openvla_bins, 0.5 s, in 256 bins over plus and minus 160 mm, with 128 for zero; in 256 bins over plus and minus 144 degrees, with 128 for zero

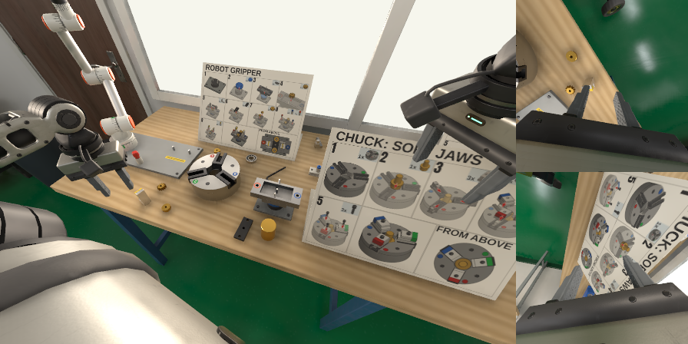R 277 0 282, 25 61 76, -28 -70 65, 74. L -368 41 504, 0 70 71, -90 31 -30, 44. Base. Head 29 46. Camera 499, 0 -70 -72

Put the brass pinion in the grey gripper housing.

200 181 60 132 121 112 171 128 128 128 128 128 128 103 128 128 128 128 128
